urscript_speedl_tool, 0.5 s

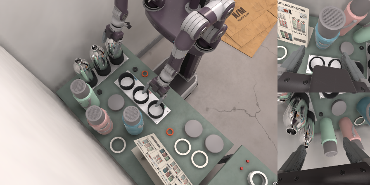R -209 1134 704, -36 87 -34, 69 0 -72, 94. L 21 1200 410, -46 78 -42, -67 -1 74, 94. Base. Camera 1574, -4 94 35, 100 4 0

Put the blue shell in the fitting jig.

speedl(in_tool([-0.049, -0.001, 0.012, 0.01, -0.41, 0.01]), a=5) # right
rq_move(0) # right
speedl(in_tool([0.028, 0.010, 0.082, -0.02, 0.50, 0.03]), a=5) # left
rq_move(0) # left
set_base([0.000, 0.000, 0.000])
